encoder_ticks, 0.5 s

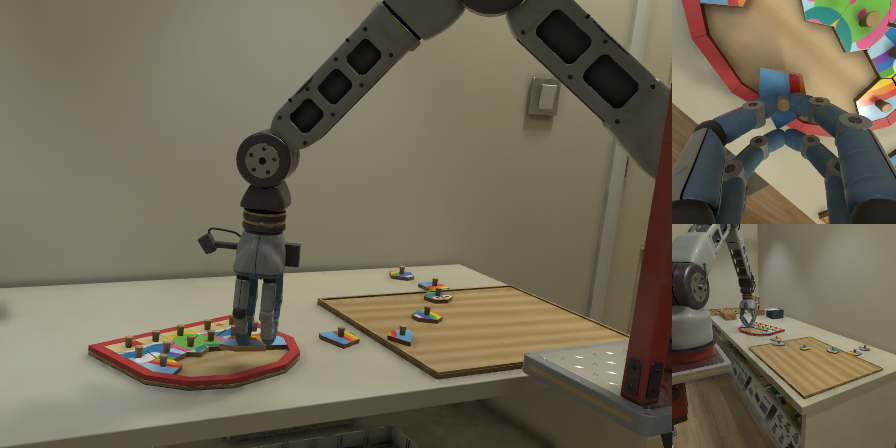R joints -52 45 95 0 40 87, 645 467 62, 0 -1 -100, 82 -58 0, 6, tips 18 -11 147, 18 11 147, -18 6 146, -18 -5 146. Torso joints 429. Camera -451 1001 478, 84 -50 -20, -49 -87 9
1461,2563,3134,2043,2499,3040,6,18,-11,147,18,11,147,-18,6,146,-18,-5,146,429

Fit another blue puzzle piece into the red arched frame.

1414,2628,3004,2049,2558,3025,0,18,0,142,18,-6,139,-18,-6,140,-18,7,139,429
